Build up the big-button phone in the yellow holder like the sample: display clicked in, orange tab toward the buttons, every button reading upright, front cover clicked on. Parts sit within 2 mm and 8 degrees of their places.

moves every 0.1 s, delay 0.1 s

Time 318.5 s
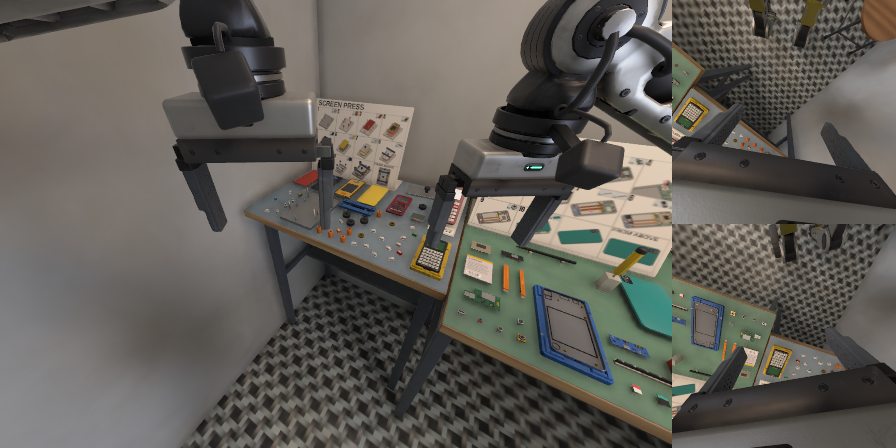C537 R548553308500600500400500495110e609529286 L482541301500600500400500495110e413500286

hold
B504500495
B513500484
B525499468
R501501502 B537498454
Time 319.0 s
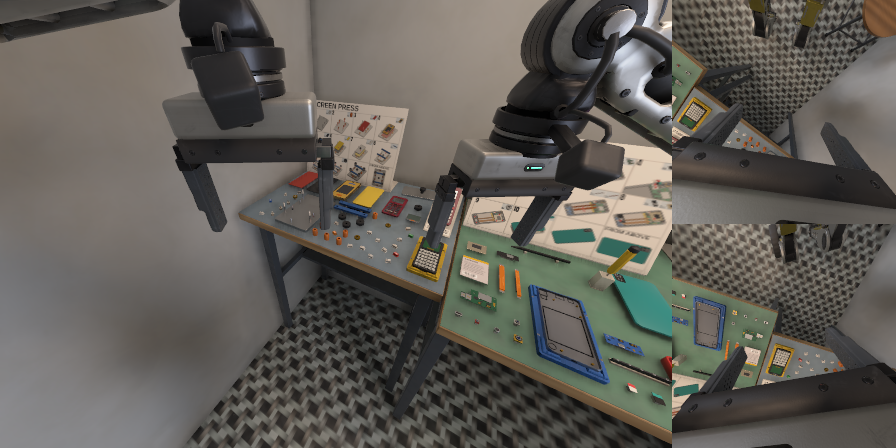C537 R548552308500600500400500495110e609529287 L482541301500600500400500495110e413500286

L502501502 B547498442
B553497435
B555497431
R501500500 B554497432
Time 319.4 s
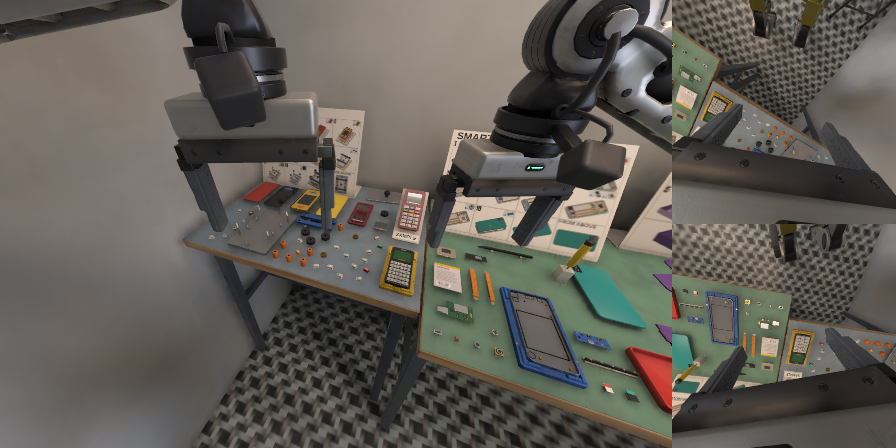C537 R548552308500600500400500495110e607529286 L482541301500600500400500495110e412500280

R501500499 B551497437
B544497445
B534498456
B523499471
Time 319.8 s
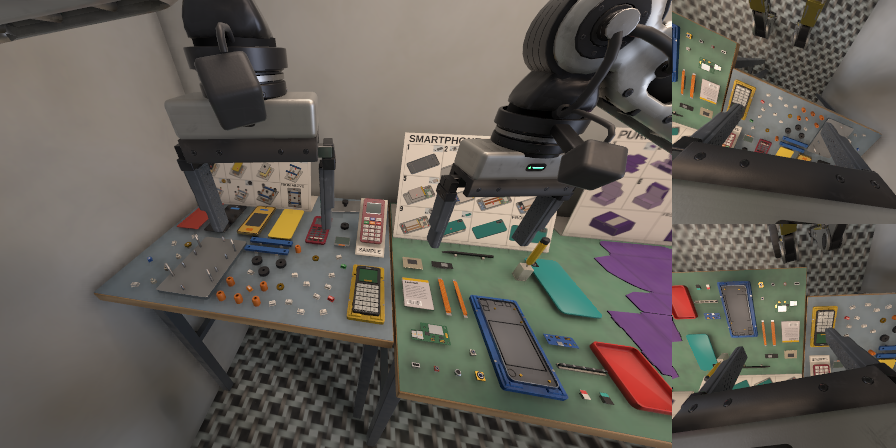C538 R548553308500600500400500495110e608529286 L482541301500600500400500495110e412500282

R499499499 L499499498 B510500487
hold
hold
hold
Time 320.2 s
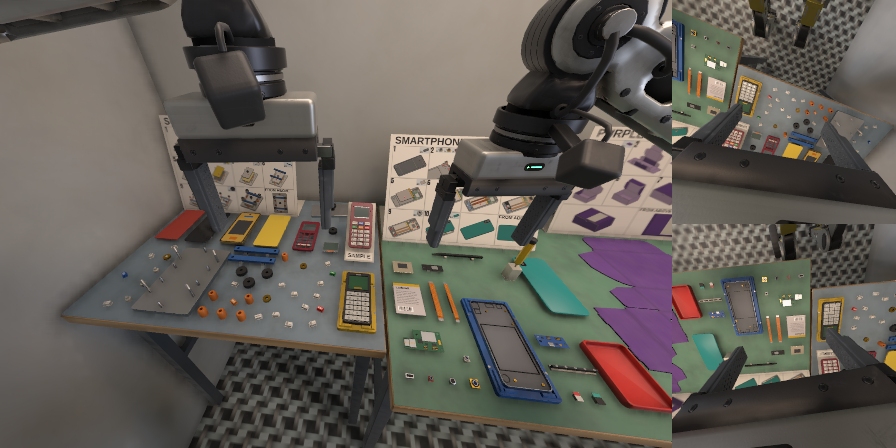C537 R548552308500600500400500495110e609530287 L482541301500600500400500495110e413500286

L500500501
hold
hold
R509500494e510495489 L502503508501500500460
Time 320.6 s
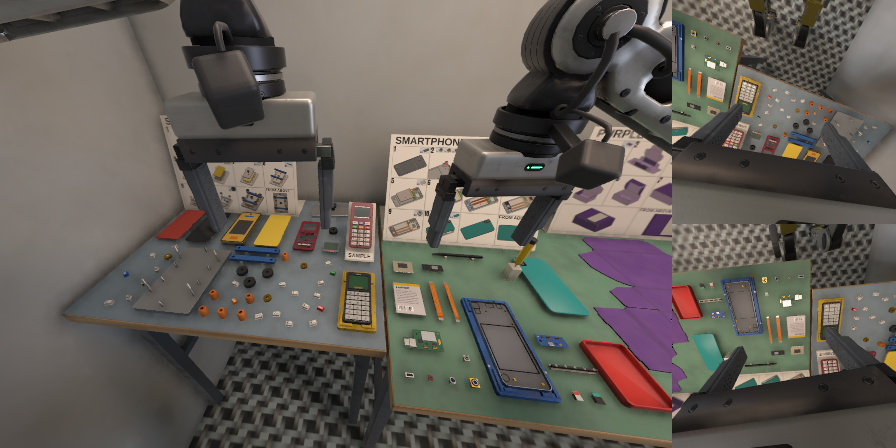C537 R548552308500600500400500495110e609529286 L482541301500600500400500495110e413500286

R520501487e520494477 L505509518503501500460
R530500479e527490464 L509521530505502500460
R534499474e529491456 L510532541507502500471
R530499476e524496459 L510537547508502500500
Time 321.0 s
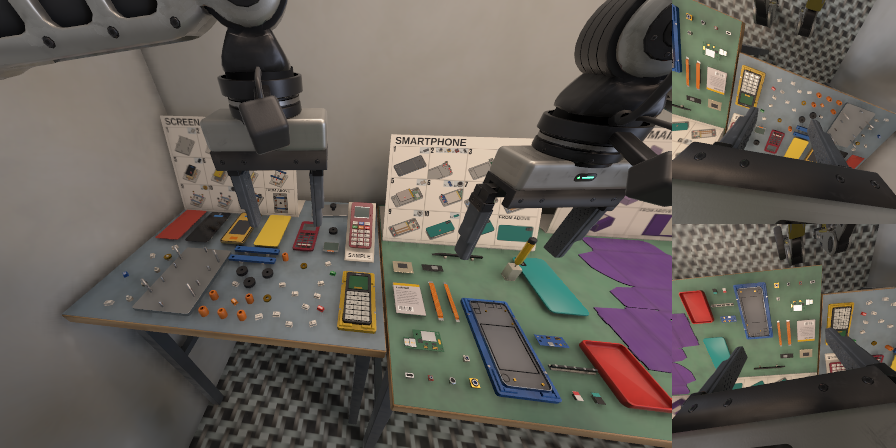C537 R559552300500600500400500495110e620526272 L485549314500600507400500497052e416504290

R524500481 L510538549509502500500
R516500488 L510538548509503500500
R510500493 L511537547509503500500
R504500496 L511537548509502499500e516518511
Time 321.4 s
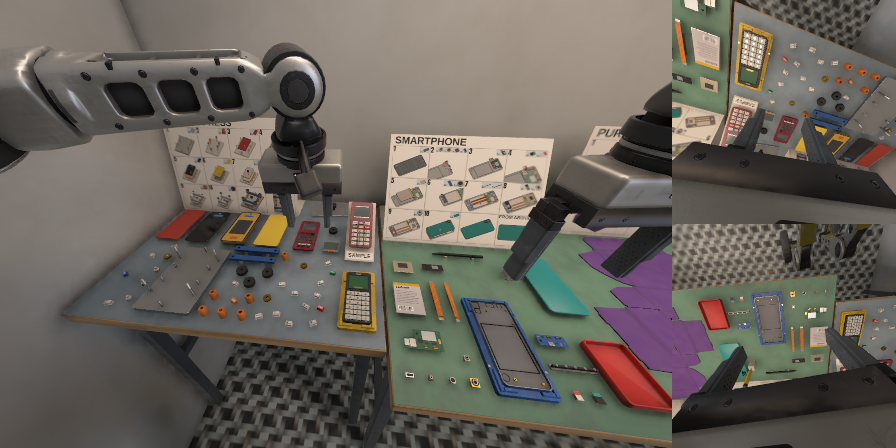C537 R567552294500600500400500495110e625527262 L489565335500598519400499501052e423513296

R501500499 L511537550509502499500e517519510
L510537552509503499500e522522511
L510538552509503499500
L509538544509502499500
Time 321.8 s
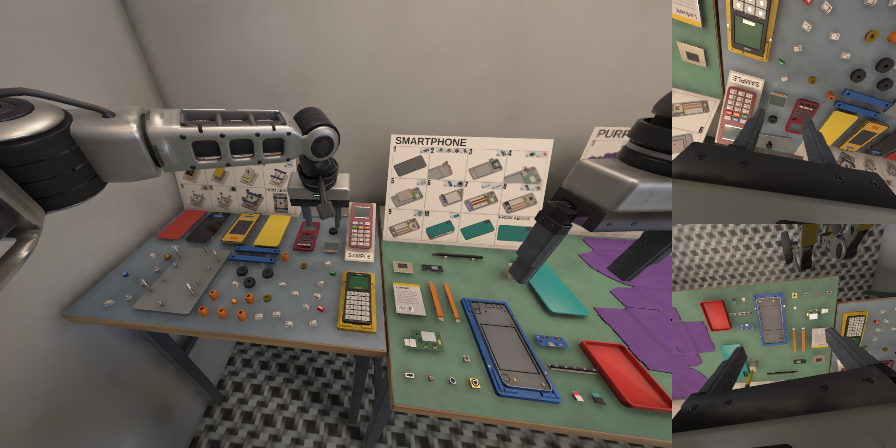C537 R567552294500600500400500495110e625527262 L493582357502595531400500505052e432523301

L508536533508502500500
L505533522505501500500
L503530512
L502522505
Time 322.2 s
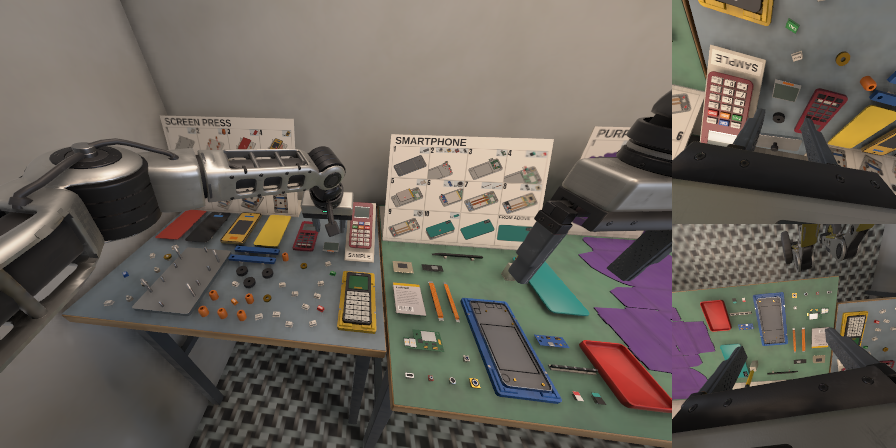C537 R567552294500600500400500495110e625527262 L495597367502593537400499507052e439533302

L501513501
L500507500
hold
L500501501
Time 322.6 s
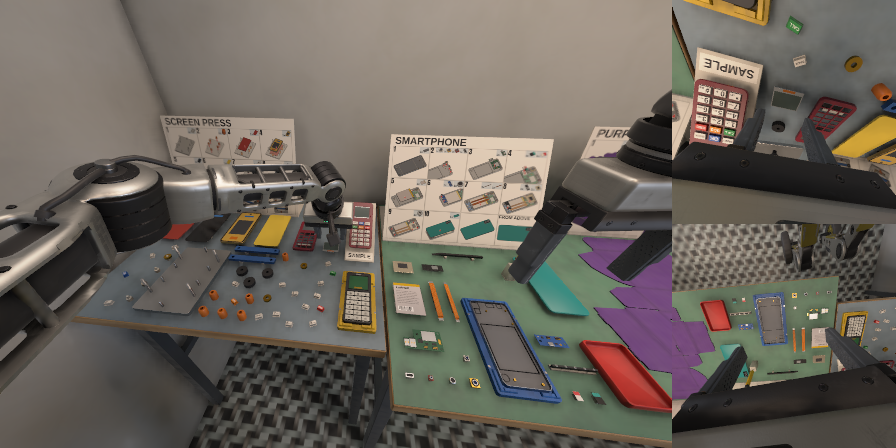C537 R567552294500600500400500495110e625527262 L496601368502593537400500507052e440535302

L500501501
hold
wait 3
L501501500500501500500
L501502500
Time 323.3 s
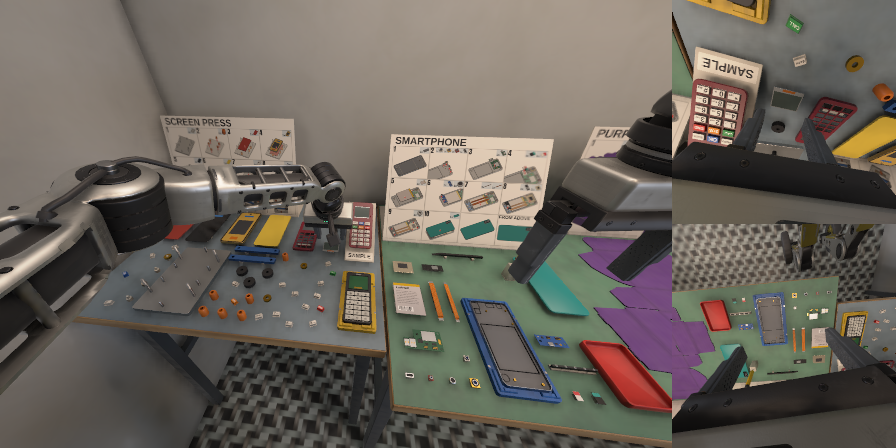C537 R567552294500600500400500495110e625527262 L496601368502593537400500507052e440536302

L501504500
L501506500e502501500
L500506500e502499500
L499505500
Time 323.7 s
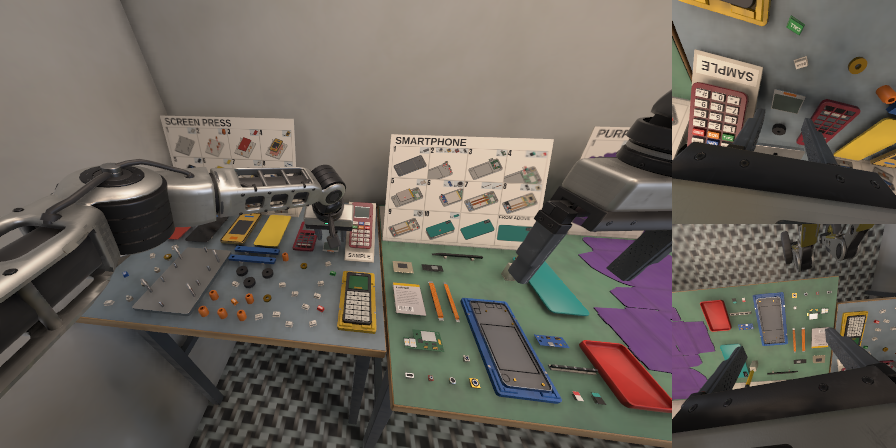C537 R567552294500600500400500495110e625527262 L496603368502593537400500507052e440536303

L499506500
L500507500
L500506500
L500506499
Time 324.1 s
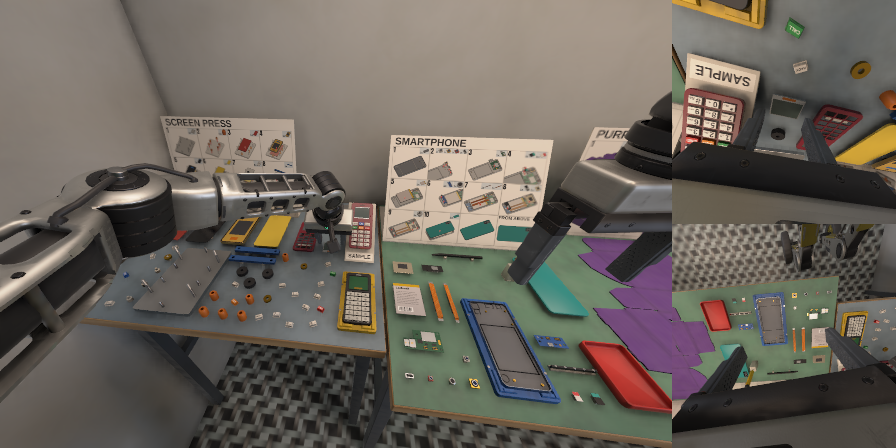C537 R567553294500600500400500495110e625527262 L496606368502593537400500507052e441538302

L500506500
L500506500
L500505500
L499504500
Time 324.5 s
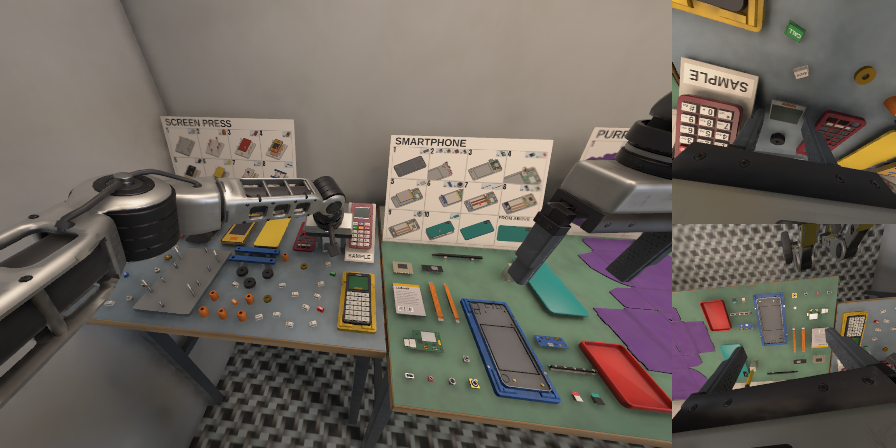C537 R567553294500600500400500495110e625527262 L496608368502593537400500507052e441539302

hold
hold
hold
L500500500500500500477
hold
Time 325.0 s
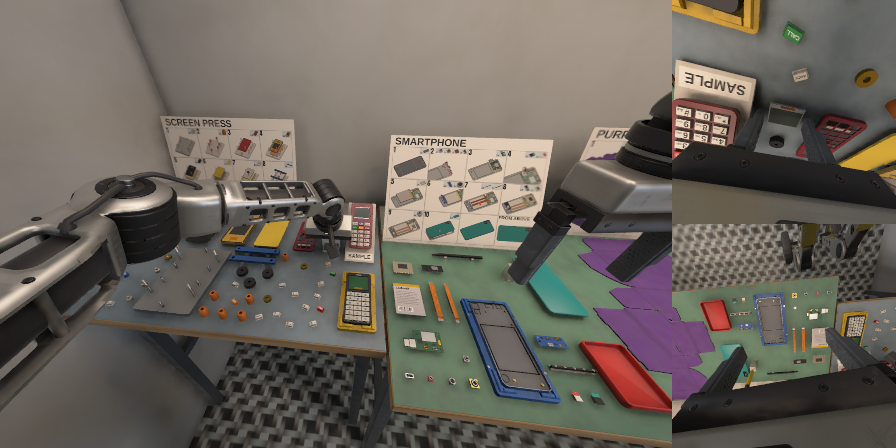C537 R567553294500600500400500495110e625527262 L496609368502593537400500507052e441540302

hold
hold
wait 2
L500491500
L501482497
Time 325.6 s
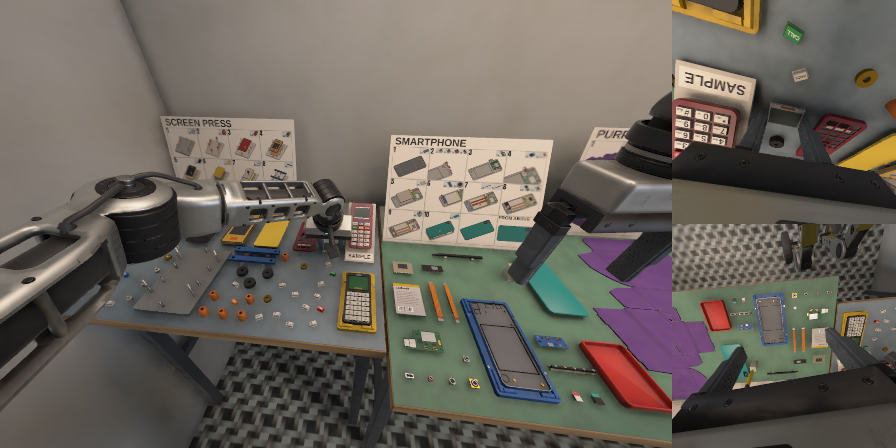C537 R567553294500600500400500495110e625527261 L496608368502593537400500507043e441539302

L507480485498500500500
L515484471497501501500
L521491460496501502500e504486500
L523497453495500502500
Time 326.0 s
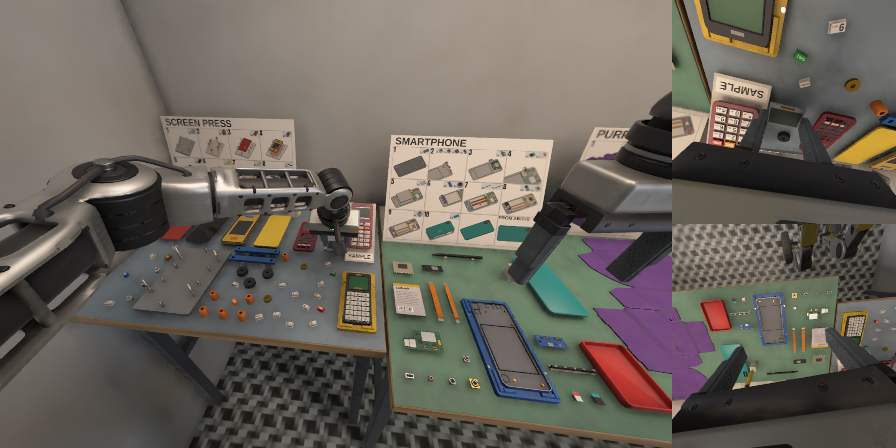C537 R567553294500600500400500495110e625527262 L500601359502594535400499508043e439535302

L522500455494500502500
R500499500 L520501461495501502500
L517502468496501501500
L513503475497500501500
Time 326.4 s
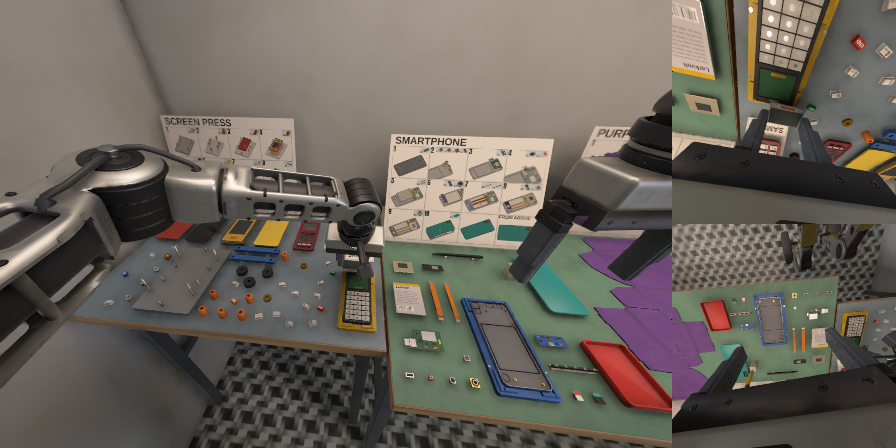C537 R567552294500600500400500495110e625527262 L510601341500596528400497509043e443531303

L507504485
L503505493
L501503498
hold
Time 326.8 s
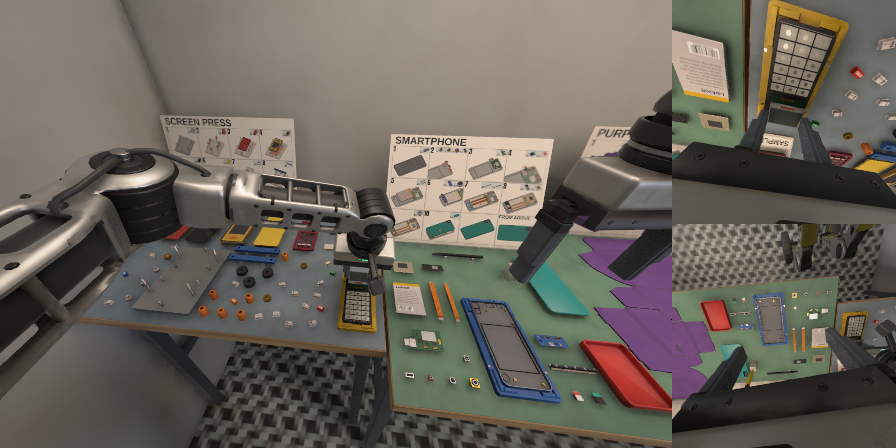C537 R567552294500600500400500495110e625527262 L513603335499597526400496509043e446532303

hold
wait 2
L499504500e501498500
L499508500
L500507501
